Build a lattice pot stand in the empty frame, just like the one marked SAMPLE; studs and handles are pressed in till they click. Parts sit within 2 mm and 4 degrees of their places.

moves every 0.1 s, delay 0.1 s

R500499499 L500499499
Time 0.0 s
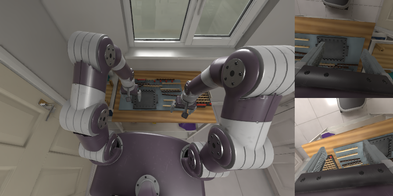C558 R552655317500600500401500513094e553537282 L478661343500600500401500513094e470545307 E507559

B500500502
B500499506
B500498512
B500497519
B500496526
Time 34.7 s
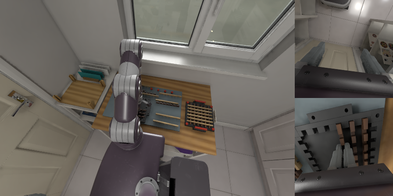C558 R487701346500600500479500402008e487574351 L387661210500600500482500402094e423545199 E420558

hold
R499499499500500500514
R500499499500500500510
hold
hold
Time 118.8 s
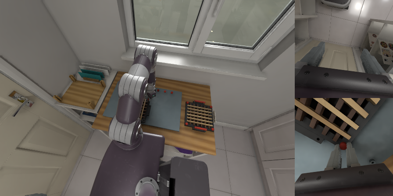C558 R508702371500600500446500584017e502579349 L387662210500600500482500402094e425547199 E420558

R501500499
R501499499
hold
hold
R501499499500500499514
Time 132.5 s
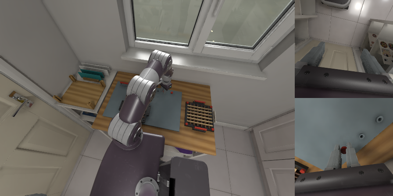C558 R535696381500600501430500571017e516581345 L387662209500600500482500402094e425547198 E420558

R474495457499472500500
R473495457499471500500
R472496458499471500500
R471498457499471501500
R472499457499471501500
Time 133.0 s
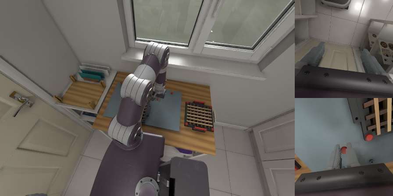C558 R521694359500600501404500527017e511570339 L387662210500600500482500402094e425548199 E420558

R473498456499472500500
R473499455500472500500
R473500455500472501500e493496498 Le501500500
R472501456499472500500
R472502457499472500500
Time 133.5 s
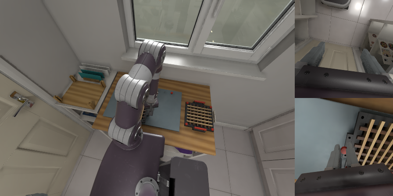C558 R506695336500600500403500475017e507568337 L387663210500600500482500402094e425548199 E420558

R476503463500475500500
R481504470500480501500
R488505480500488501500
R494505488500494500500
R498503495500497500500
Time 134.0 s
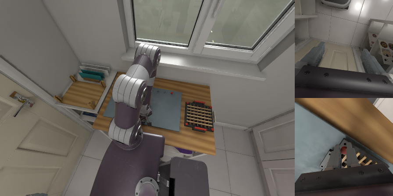C558 R498697323500600500416500446017e504572338 L387663210500600500482500402094e425548199 E420558

hold
hold
hold
R500506500
R501511500
R501511500
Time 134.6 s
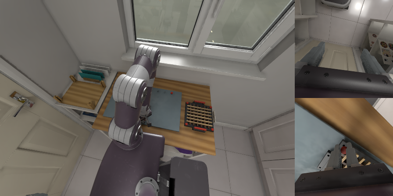C558 R498700323500600500416500445017e504576340 L387663210500600500482500402094e425548199 E420558

R501507500
R500506499
R500506499
R500506499
R500505499
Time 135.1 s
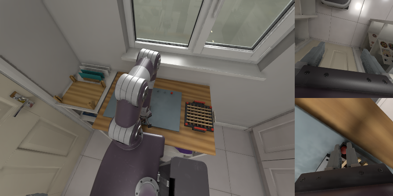C558 R498704323500600500416500445017e505579341 L387663210500600500482500402094e425548199 E420558

hold
hold
R500503499
R500501499
hold
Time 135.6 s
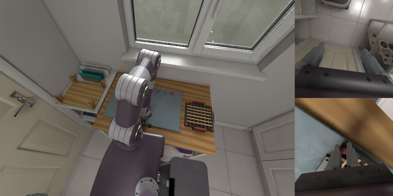C558 R498703323500600501416500445017e505579341 L387663210500600500482500402094e425548199 E420558

hold
R500500500499500500515
R500499500499500500509
R500493500
R501486501500502500500
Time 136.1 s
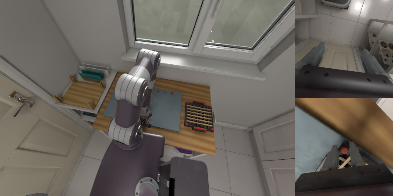C558 R498703323500600500416500445026e505578340 L387663210500600500482500402094e425548199 E420558

R509486510500508500500
R519489522500515500500
R528491532500522500500
R534492538500526500505
R537494539500528500500
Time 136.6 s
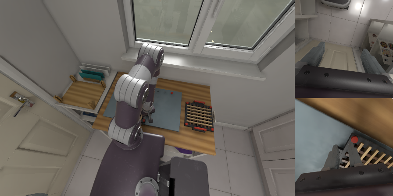C558 R507697334500600500405500468029e510570337 L387663210500600500482500402094e425548199 E420558

R537495539500529499497
R536498539500528499500
R535500539500528500500
R536501539501528500500
R536500539501528499500
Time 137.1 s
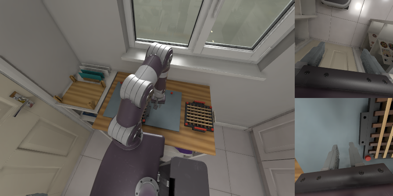C558 R526696355499600499402499521028e517573338 L387663210500600500482500402094e425548199 E420558

R537500539501528499500
R537501539501528499500
R536503539500528499500
R534505538500528499500
R531506534501524499500
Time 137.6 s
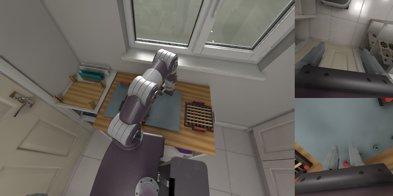C558 R546697376500600499426501567028e524586343 L387663210500600500482500402094e425548199 E420558

R525506527501519499500
R516505518501513500500
R508504509501507500500
R503502503
R501500501501500499500
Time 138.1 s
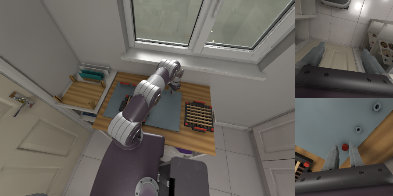C558 R556701386499600499446500584028e527597344 L387663209500600500482500402094e425548198 E420558

hold
hold
R499507499
R499513499
R498511499
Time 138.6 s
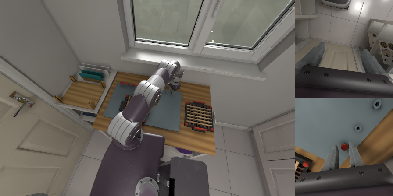C558 R556703387500600499446500584028e527599345 L387663209500600500482500402094e425548198 E420558

R499504500501500499500
R499501499
hold
hold
R500499500500500500472
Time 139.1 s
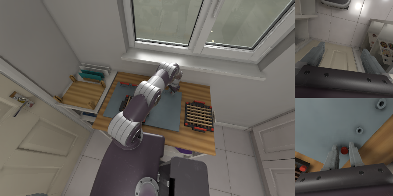C558 R555705387500600500446500584028e527600345 L387663209500600500482500402094e425548198 E420558

hold
hold
hold
R499498499
R499493499
R499488499
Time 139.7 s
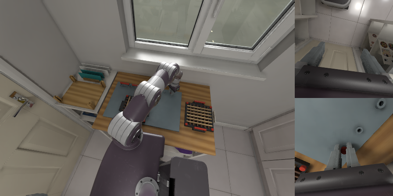C558 R555705387500600500446500584017e526599345 L387663209500600500482500402094e425548198 E420558

R500485499
R498485498
R488487493
R475489486
R463492480
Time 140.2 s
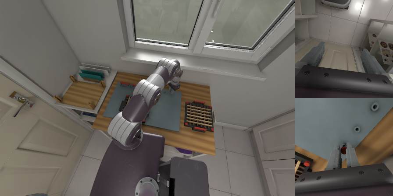C558 R552698385501600500446500584017e524589344 L387663209500600500482500402094e424548198 E420558

R455493477
R452495475
R452496474
R452496474
R452496474
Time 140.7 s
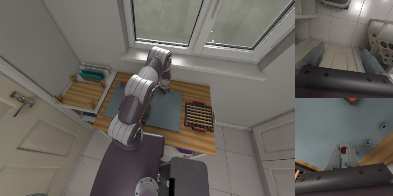C558 R529696373501600501446500584017e512576343 L387663209500600500482500402094e425548199 E420558

R452497473
R451498474
R452499475
R454500475
R453500475
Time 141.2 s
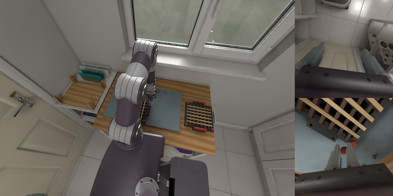C558 R503695360501600500446500584017e497569343 L387663210500600500482500402094e425548199 E420558

R451500474
R450501473
R451502473
R452502473
R452502476
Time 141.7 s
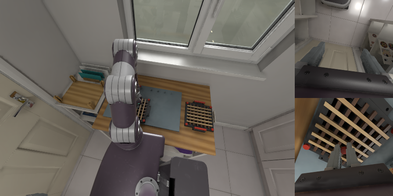C558 R478695347501600500446500584017e475568342 L387663210500600500482500402094e425548199 E420558

R452502476
R453503476
R460503479
R469504483
R480504490
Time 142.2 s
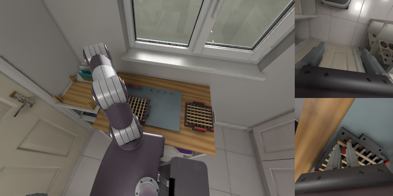C558 R455697335502600500446500584017e453570334 L388663210500600500482500402094e426548199 E420558

R489503494
R495501497
R499500499
hold
hold
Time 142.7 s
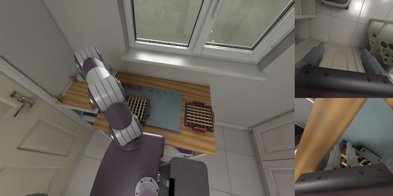C558 R450699333501600500446500584017e451571332 L387663210500600500482500402094e425548199 E420558

hold
hold
hold
R502499499
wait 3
R500504499
R500508499
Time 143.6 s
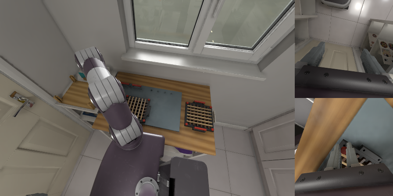C558 R451699333501600500446500584017e451572333 L387663210500600500482500402094e425548199 E420558

R500508499500499501500
R500506499
R501506499
R501506499
R501505499
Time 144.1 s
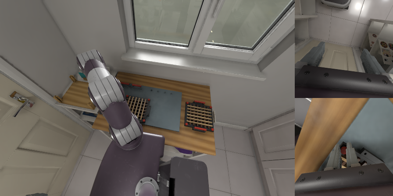C558 R450703333500600500445500584017e450577334 L387663210500600500482500402094e425548199 E420558

R501504499
hold
hold
R501501499
R501500499
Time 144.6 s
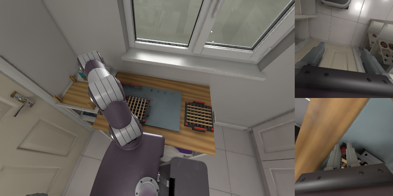C558 R450704333500600500445500584017e450577335 L387663210500600500482500402094e425548199 E420558

hold
hold
R501500499500500500515
R500499499500500500509
hold
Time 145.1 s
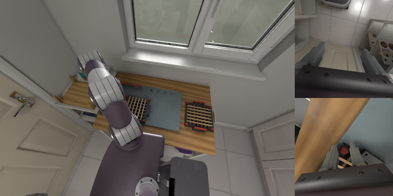C558 R450704333500600500445500584026e450577334 L387663210500600500482500402094e425548199 E420558

hold
R501498499
R501492499
R502486501500501500496
R507484513500505500500
R513486528500509500500
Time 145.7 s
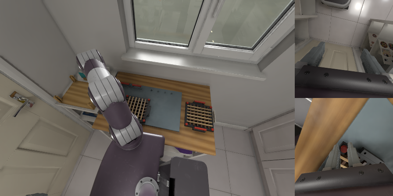C558 R451700334500600500446500584022e452572334 L387663210500600500482500402094e425548199 E420558

R517489541500513500500e525491517 Le501500500
R519490548500515500500e524494523 Le502500500
R522491551500516500500e526497522 Le502500500
R524492553500517500500
R525494551500517500500
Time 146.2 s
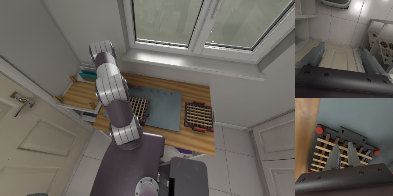C558 R460696357500600499469500595022e466570343 L387664210500600500482500402094e426550198 E420558

R524495550501517499500
R523496551501517499500
R522497552501517499500
R522499552501517500500
R521500551501516500500
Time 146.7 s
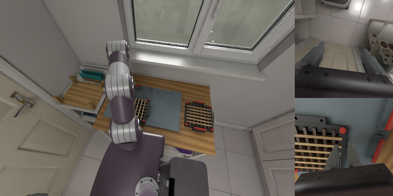C558 R472694385500600499500501600022e477577351 L387664210500600500482500402094e426550198 E420558

R518501545501514500500
R515502535501512499500
R510503522501508499500
R505503512501504500500
R502502505
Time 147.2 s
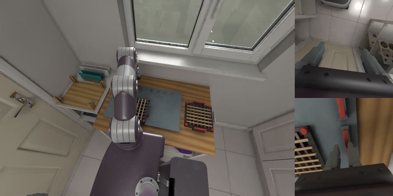C558 R480695403500600499521501598022e481588356 L387664209500600500482500402094e425550198 E420558

hold
hold
hold
hold
R500508499
R500516499
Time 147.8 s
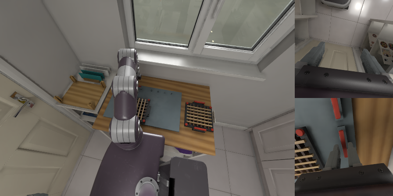C558 R480696404500600500521500598022e481589356 L387664209500600500482500402094e425550198 E420558

R500513499
R500505499501501500478
hold
R501499498500500500500
hold
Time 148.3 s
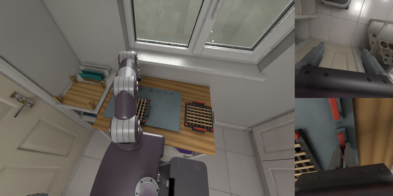C558 R480701404500600500522500598011e481592357 L387664209500600500482500402094e425550198 E420558

R501498499
R500492499
R500485499
R500482498
R501482496500498500500
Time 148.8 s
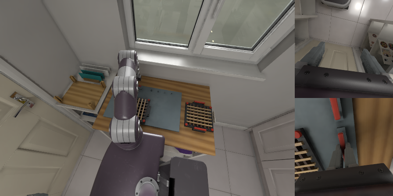C558 R480697404500600500522500598011e481588356 L387664209500600500482500402094e425550198 E420558

R506484485500490500500
R513486472500479500500
R518489460500470500500
R521493452499464500500
R523496448499461500500
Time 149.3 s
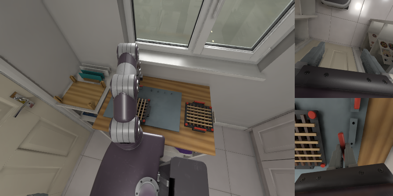C558 R486691391500600501488499599011e485575349 L387664209500600500482500402094e425550198 E420558

R524498447499461500500
R524499447499460499500
R524500448499460499500
R525501448499461499500
R526502448499462500500
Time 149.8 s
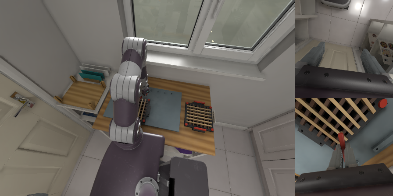C558 R498690364500600501425499566011e495566341 L387664209500600500482500402094e425550198 E420558

R522504454499466500500
R516506463499472499500
R510507476499482499500
R505506486500490500500e508506496
R502503494e501504494 Le500500500
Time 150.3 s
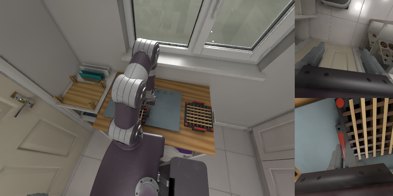C558 R506693346500600500403500523011e503567337 L387664210500600500482500402094e426550199 E420558

hold
R500499499
hold
hold
R500504499e500506498 Le499500500
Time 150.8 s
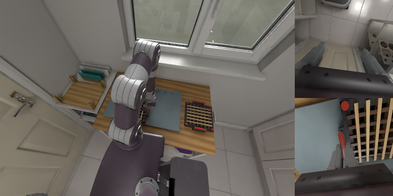C558 R507693345500600500402500521011e503567336 L387663210500600500482500402094e425549199 E420558

R500509499e500511498 Le498500500
R500509500e500510499 Le498500500
R500506500e501507500 Le498499500
R500506499e501507501 Le498499500
R501506499e501507500 Le498499500
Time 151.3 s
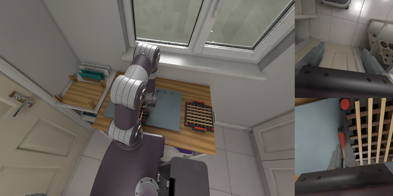C558 R507697345500600500402500521011e503571336 L387662210500600500482500402094e425547199 E420558

R500506498
R500504499
R500504499
R500503498
R500503498
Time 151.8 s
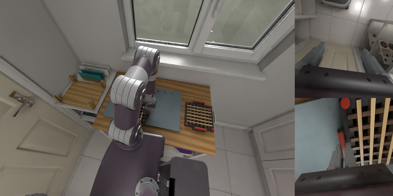C558 R507699346500600500402500521011e503573336 L387662210500600500482500402094e424547199 E420558

hold
R500501498
R500500498
Re501499502 Le504502499
hold
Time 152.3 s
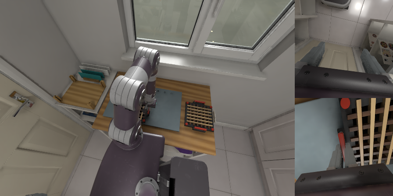C558 R507699345500600500402500521011e503573335 L387662210500600500482500402094e425548199 E420558

hold
hold
R500499499
hold
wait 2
R500499499500500500514
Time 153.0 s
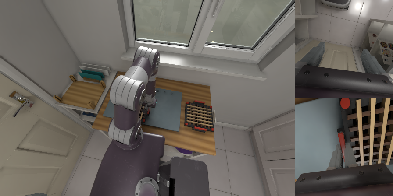C558 R507699346500600500402500521011e503573335 L387662210500600500482500402094e425548199 E420558

R500499499500500500511
hold
R500492499500499500500
R499484499
R492482508500494500500
